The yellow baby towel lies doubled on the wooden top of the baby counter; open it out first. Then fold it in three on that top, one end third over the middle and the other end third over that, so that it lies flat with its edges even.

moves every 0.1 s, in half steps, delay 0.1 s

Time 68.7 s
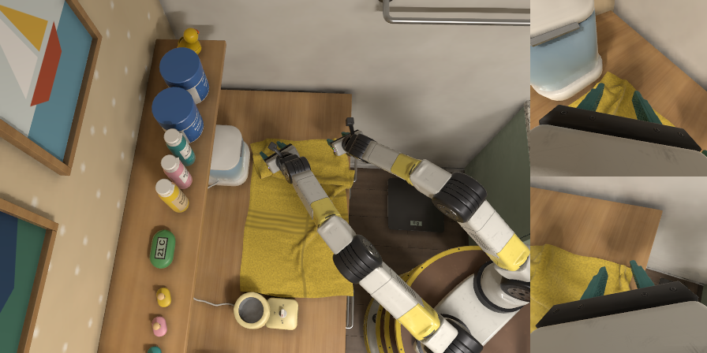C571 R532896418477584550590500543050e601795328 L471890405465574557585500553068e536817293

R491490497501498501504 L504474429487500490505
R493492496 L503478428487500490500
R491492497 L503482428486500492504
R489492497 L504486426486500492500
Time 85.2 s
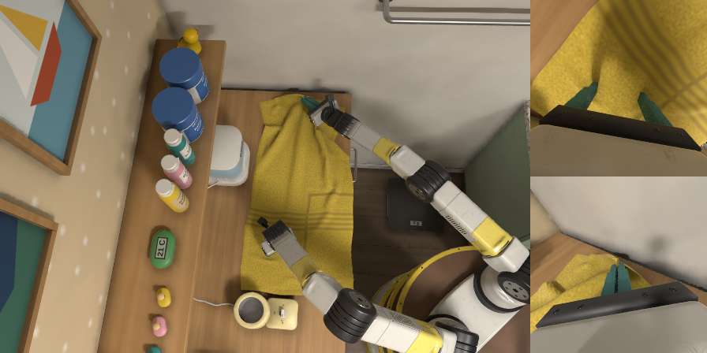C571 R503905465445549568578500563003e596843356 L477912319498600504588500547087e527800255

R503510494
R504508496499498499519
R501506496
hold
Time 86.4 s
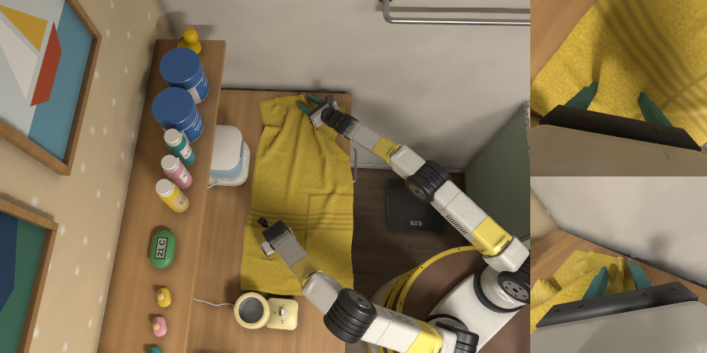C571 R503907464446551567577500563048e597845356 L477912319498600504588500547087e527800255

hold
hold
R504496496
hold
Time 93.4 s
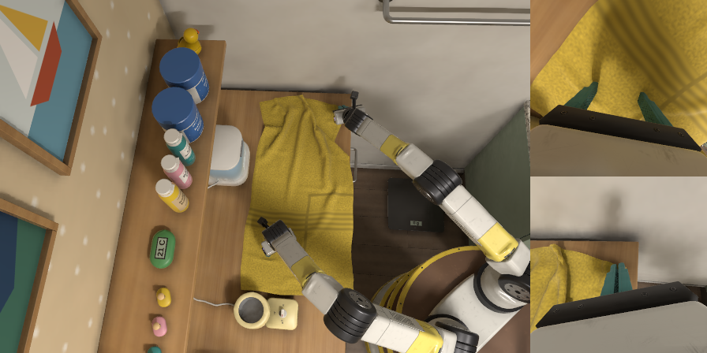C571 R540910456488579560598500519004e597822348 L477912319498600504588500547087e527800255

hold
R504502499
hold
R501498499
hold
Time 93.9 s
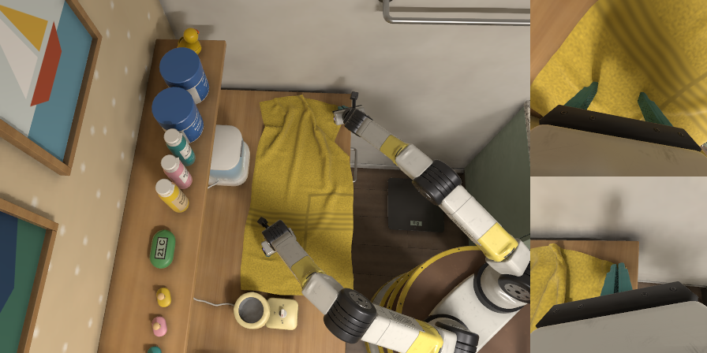C571 R540910456488579561598500519004e597823348 L477912319498600504588500547087e527800255

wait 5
R504500499
R503500500
R503502500
R504502501
R507502504
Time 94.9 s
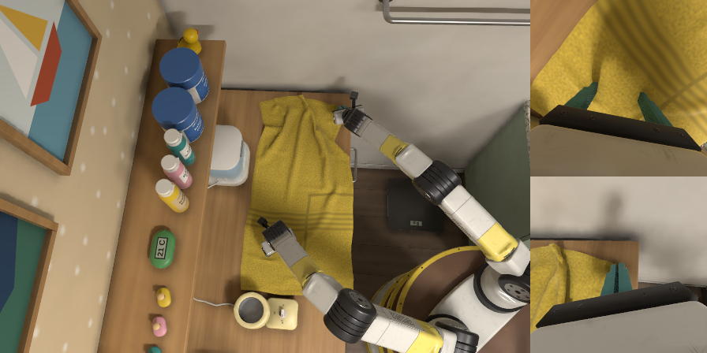C571 R540910456488579561598500519004e597823348 L477912319498600504588500547087e527800255

R510502507
R513500507
R514500508
R513500510
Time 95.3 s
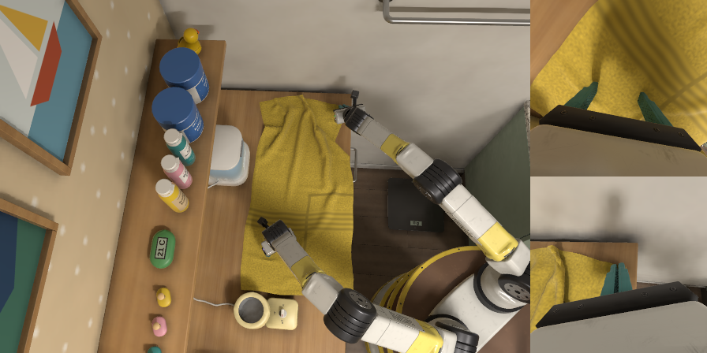C571 R541910457488579561598500519004e597823349 L477912319498600504588500547087e527801255

R511500508
R510498507
R510498507
R511498508
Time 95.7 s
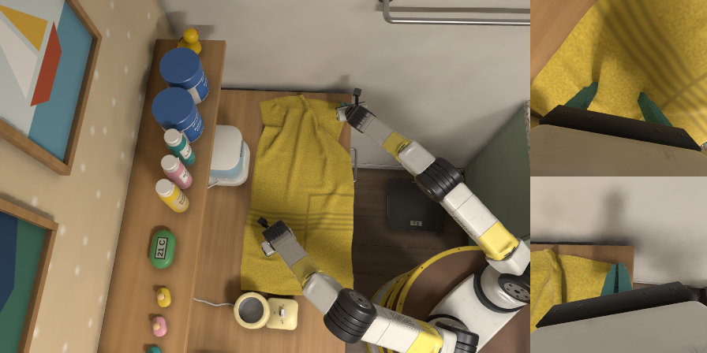C571 R543910459488579560598500519004e599823350 L477912319498600504588500547087e527801255

R511498508
R511498508
R510498507
R510498507
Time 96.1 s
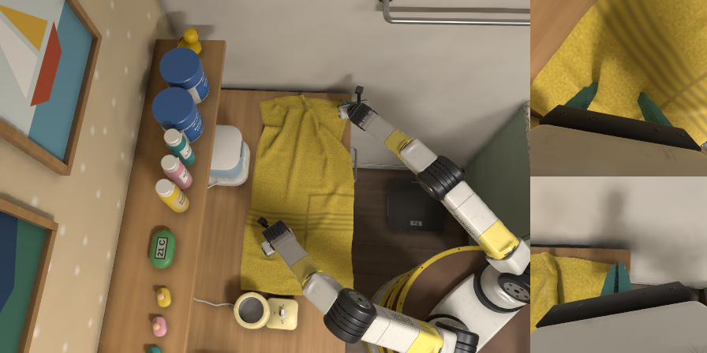C571 R545910461488579560598500519004e600824352 L477912319498600504588500547087e527800255

R511498508
R510500510
R510502510
R510502510
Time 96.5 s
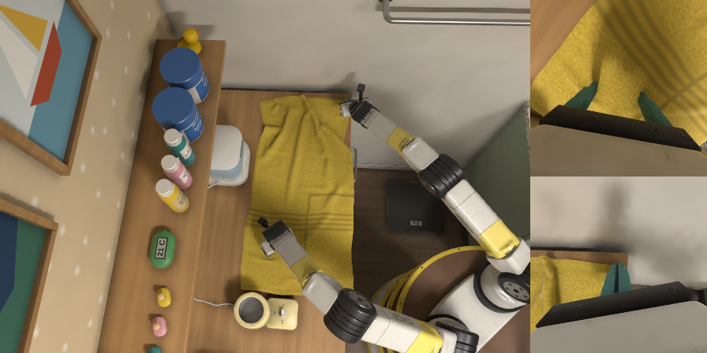C571 R547910463488579560598500519004e601825353 L477912319498600504588500547087e527800255

R511502508
hold
hold
hold
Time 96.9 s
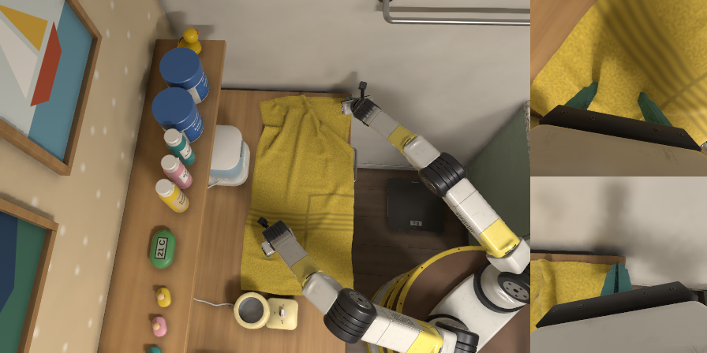C571 R548910465488579561598500519004e602825355 L477912319498600504588500547087e527800255

R503494497 L503498497
R503484497 L503492497500500500497
R503470497499498501500 L500480497499498499500
R501456493497496500505 L500470497499498499492
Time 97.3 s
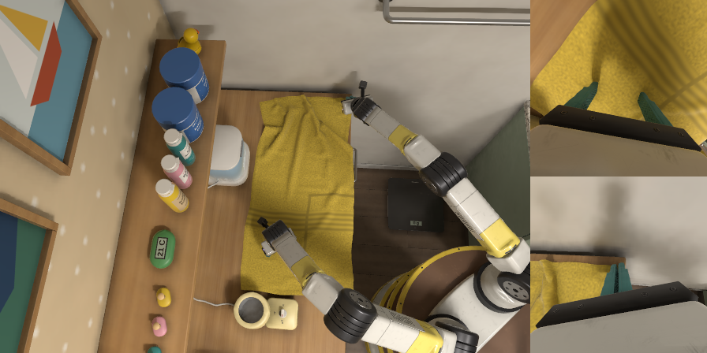C571 R548908465488579560598500520004e603824354 L478911319498600504588500547087e527800255

R500446483496492499500 L499464499499498499500
R498440470493488499506 L496460496499498499488
R499446449493484499500 L493462493497496500500
R499456429493482499500 L490468490
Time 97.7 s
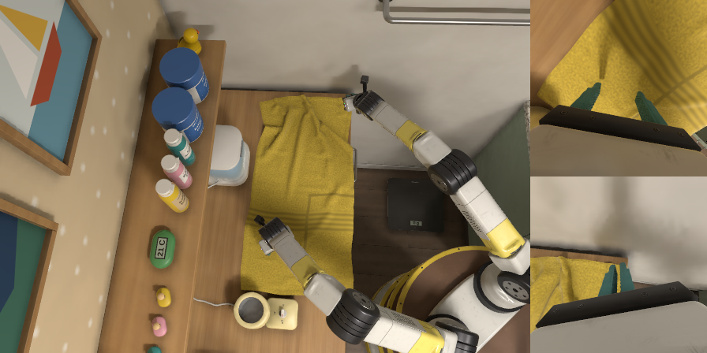C571 R548896460484581556596500527009e607816353 L476903319499600503587499549075e529798255

R497464417491482497500 L488474489499498499500
R495470412491480497504 L488480486499498499495
R494474411493480496500 L488484489
R495478412493482496500 L488486489500498500500
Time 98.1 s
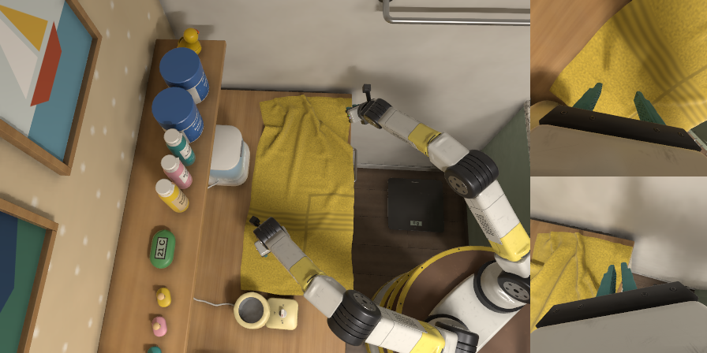C571 R547889442478584549591500541013e613800346 L473898316500600501586499550070e529797254

R497484414493482496500 L488488489499496499500
R496488415491480497503 L487490488497498500495
R496492415491480497500 L487492488499498501500
R494496414493482496500 L487494488
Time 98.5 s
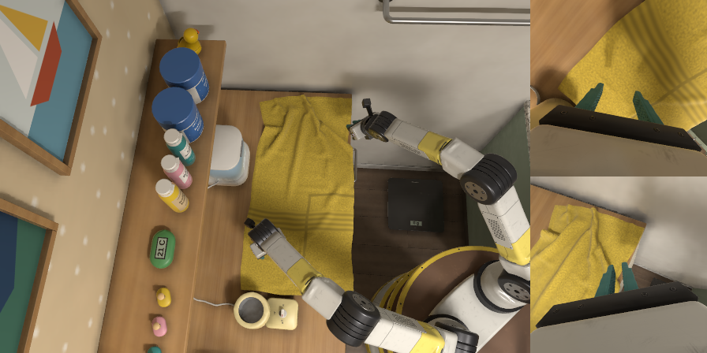C571 R546886423473587542584500554016e619789338 L470896314500600500586500552065e528798254

R493498412493482496500 L487494488499498499500
R491498411491480495503 L488496486499498499496
R495498412493480493500 L488496486500496500500
R495500410494482494500 L488496486
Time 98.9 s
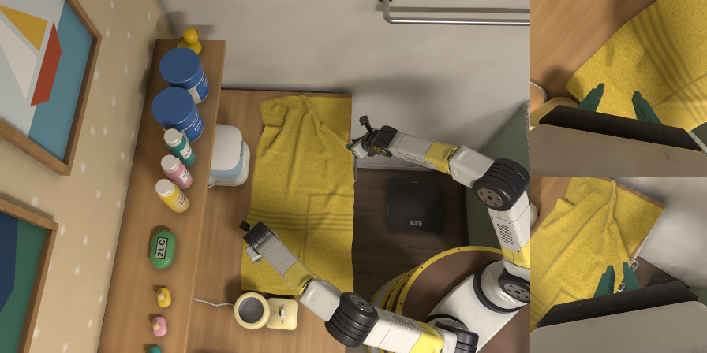C571 R544886404471590533576500565019e623782332 L467895311501600500584499554061e527799253

R494500411494482494500 L490496487499498501500
R494498411494480494504 L488498489497498500495
R494498411494480494500 L488498489499496499500
R493498412494482494500 L488496489
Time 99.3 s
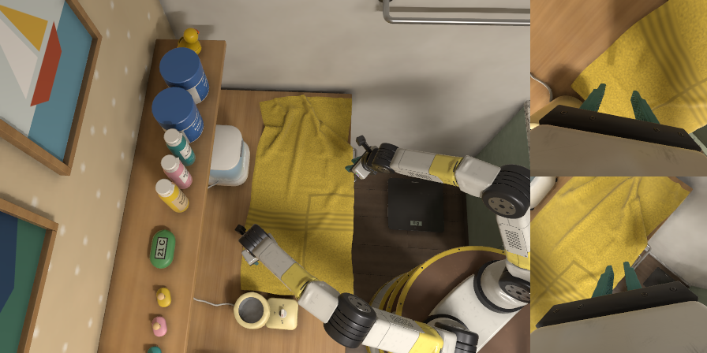C571 R543886384471592526565499576023e626777326 L464895308501600499583500555056e527800253

R491500414493482493500 L488494489500498500500
R491500414494482494500 L491496489500498500496
R493502412494482494500 L491498489500496500500
R493502410496484493504 L490498487
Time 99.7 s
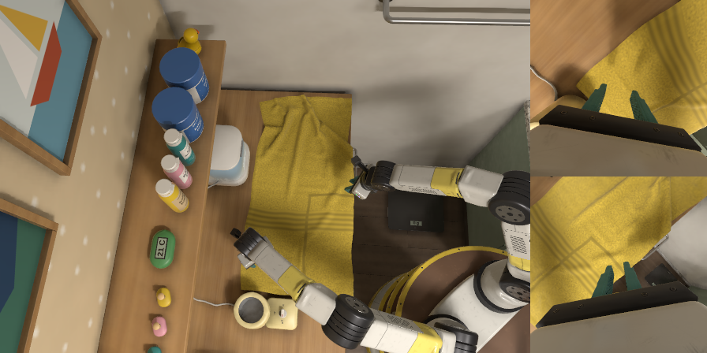C571 R540886365472594518554500584023e627774321 L461895306502600499582499557052e525801252

R491504411496484493500 L488498486499498501500
R491504414496482493500 L488498486499498501496
R493502415496482493500 L488498486500496500500
R493500415497484494500 L490498485
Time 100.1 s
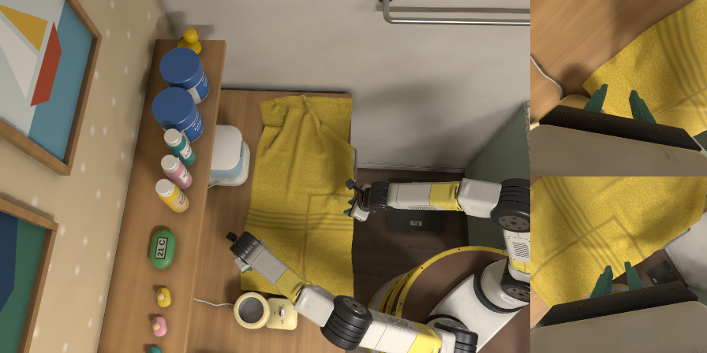C571 R538887345475596512542500591027e626773316 L458895303502600498581500559048e524803252

R493500418497484494500 L490496485499498499500
R493502418496484493500 L490496485497498500495
R491506417496486493500 L488498483499496501500
R491508414497486494504 L490500482500496500497
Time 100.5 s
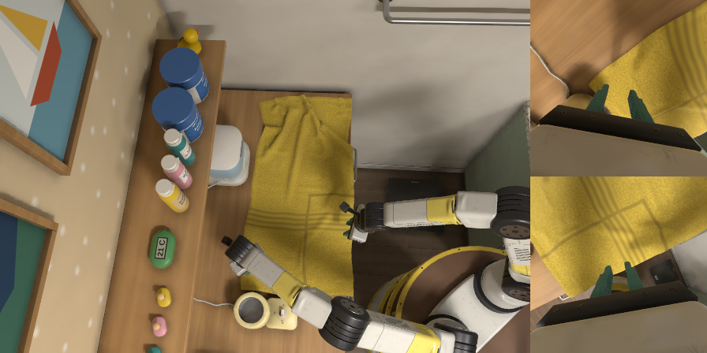C571 R536887327479598507531500595027e624772312 L455895300502600498580500561043e523804251

R488512414497486494500 L490502482499498499500
R488518417497486494500 L488508480499498499497
R489524420497488494497 L488514480499496499500
R490528424500488494500 L490516479499496499496
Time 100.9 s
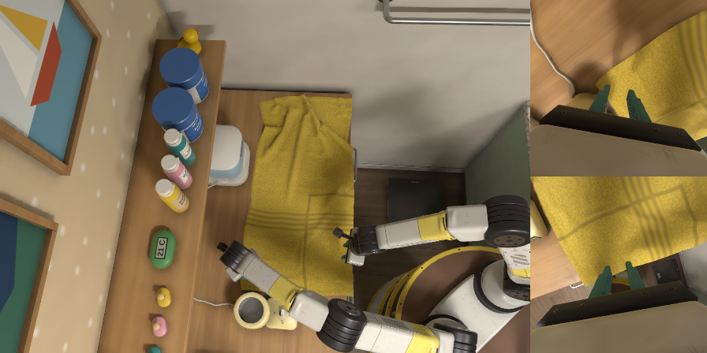C571 R534891308483599503521500598031e619773307 L452896295503600497578499563037e522806250

R491534425500488494500 L490520479
R491538425499490496500 L491524478499498501500
R494538431499490496500 L491524480497498500500e486522495
R496536438499492496500 L493522485499498499496
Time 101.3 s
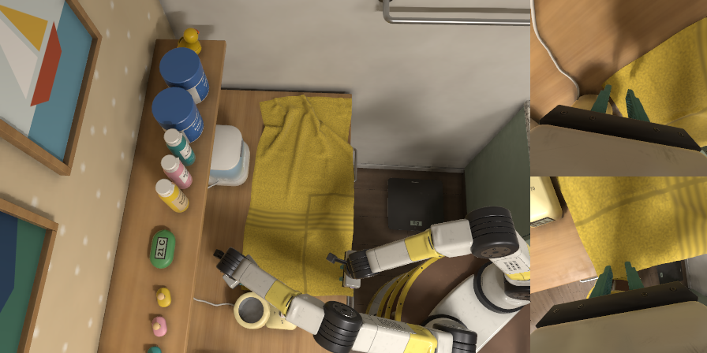C571 R531899291487599502513500599028e611777301 L449902290504600496577500564033e520809249

R493528449499494499500 L495518485
R495520462499494499500 L497512486500498500500
R498514473 L500508492
R500510483500498500500 L501504496
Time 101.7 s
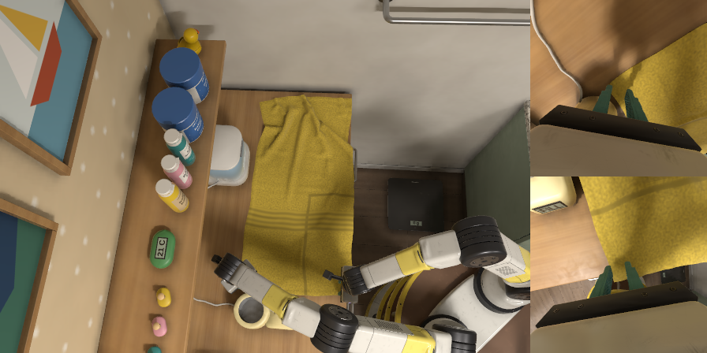C571 R530905281490599501508500600028e604781297 L447906287505600496576499565029e518812247

R503504491 L503500497
hold
hold
hold
hold
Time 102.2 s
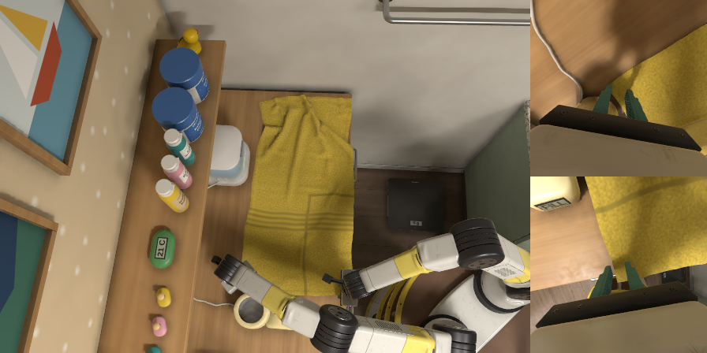C571 R530906280489599501507500600028e603781296 L447906287505600496576499565029e517813247

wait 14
R503500500 L503500500
R503506503500500497500 L501504499
R503508503 L500506497499500501500
R503508503500500497500 L500508497
R503508503499500496500 L503506500
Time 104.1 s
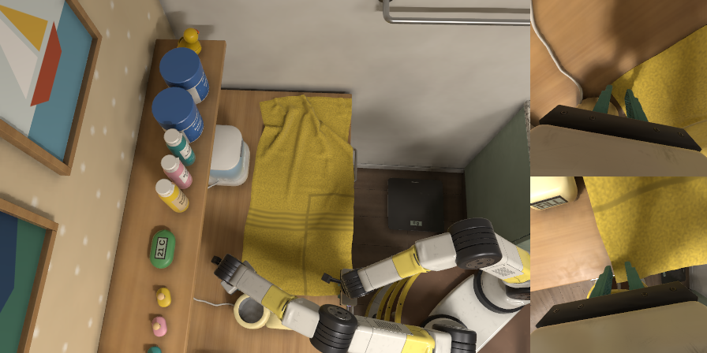C571 R530908280491600501508500600028e602782296 L447907287505600495576500565029e517813247

R503508503499500496500 L501506499501498501500
R506506503500500497500 L501506499
R504506501500500497500 L503504497
R504508501500500497500 L504506499
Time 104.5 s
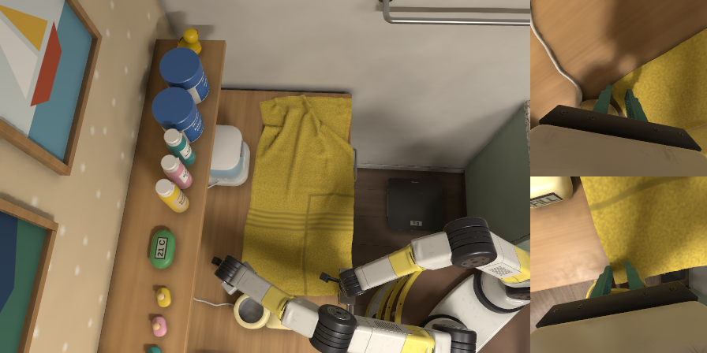C571 R530909281494600500507500600028e600784297 L447909287504600496575500566029e517814247

R504508501500500497500 L503508497
R504506501500500497500 L503504497
hold
hold
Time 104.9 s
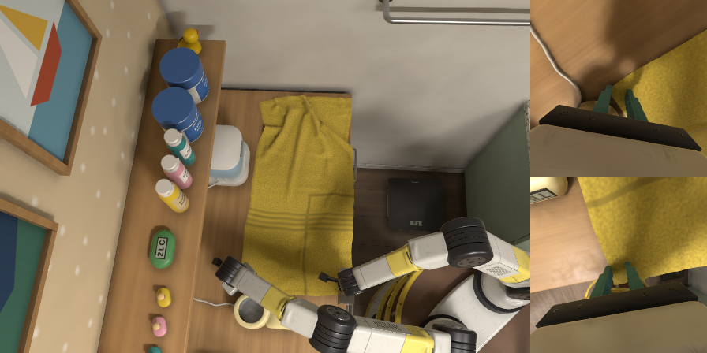C571 R531911281497600500507500600028e598786297 L447911286504600495575500566029e516814247

L503498500
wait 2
R503502500 L503500500
L504502499
R503504500 L504504499
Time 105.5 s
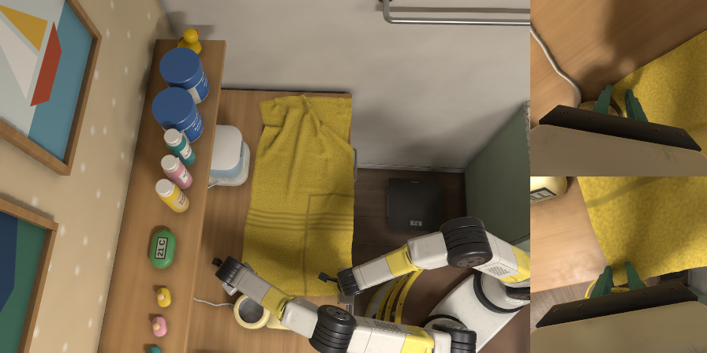C571 R531912281497600500507500600029e598786297 L447911286504600496575500566029e516815247

L503502500
L503504500501500501497
hold
hold
